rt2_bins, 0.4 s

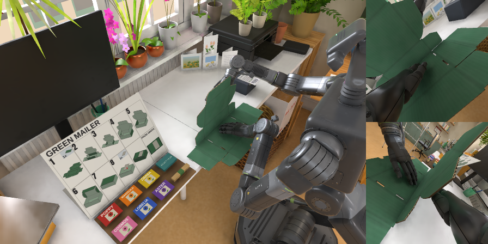R 562 -132 772, 0 11 -99, 0 99 11, 28, tips 53 105 74, 27 143 97, 4 153 102, -17 145 97, -40 123 85. L 380 -12 714, 10 -2 -99, -99 13 -10, 30, tips 55 -104 74, 26 -144 96, 4 -153 102, -17 -144 98, -40 -123 85. Base. Camera 52 760 1609, 48 -54 -69, -76 -65 -2

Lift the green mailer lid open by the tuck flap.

0 114 128 128 128 128 128 175 130 127 128 128 128 128 128 128 128 128 128 128 128 128 128 128 128 128 128 128 128 216 128 128 128 128 128 128 128 128 128 128 128 128 128 128 128 128 128 128
